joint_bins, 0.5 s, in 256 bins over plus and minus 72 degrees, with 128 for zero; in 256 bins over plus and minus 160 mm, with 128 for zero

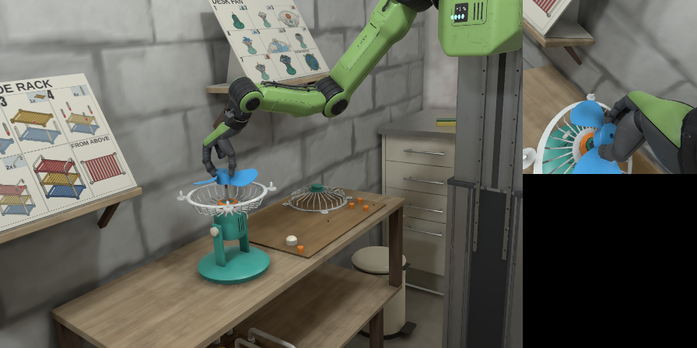R joints 16 34 87 -95 65, 485 -474 284, -9 3 -100, 28 -96 -6, 38, tips 15 20 124, 23 71 125, 7 75 125, -10 43 55. Torso joints 942. Base. Camera 1194 503 613, -63 -73 -27, -74 67 -7

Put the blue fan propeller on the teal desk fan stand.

127 128 127 130 128 59 128 128 128 128 128 128 128 128 128 128 128 128 128 128 128 128
